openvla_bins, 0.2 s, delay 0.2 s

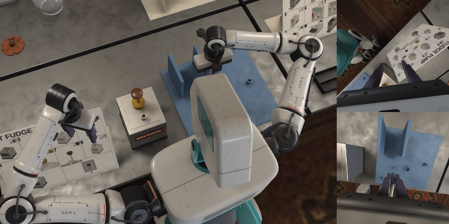R 157 -122 1427, 2 45 89, 93 -33 14, 18. L -271 75 1187, 1 43 90, -96 -24 12, 63. Base. Camera 1460, -1 -43 -90

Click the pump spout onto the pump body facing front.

106 138 117 127 128 128 0 128 128 128 128 128 128 126 128 128 128
